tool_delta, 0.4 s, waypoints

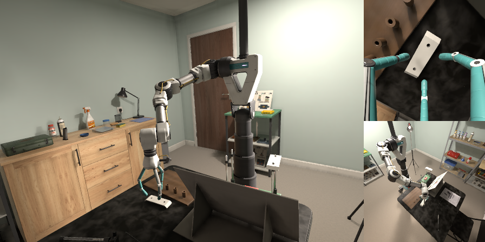R -176 533 822, 0 100 0, -50 0 -87, 76, tips 0 -44 199, 38 22 200, -39 22 199. Camera 1307, -2 22 98, 100 8 0

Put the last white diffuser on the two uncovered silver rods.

R502499539501500500501t500500500i500500500m500500500
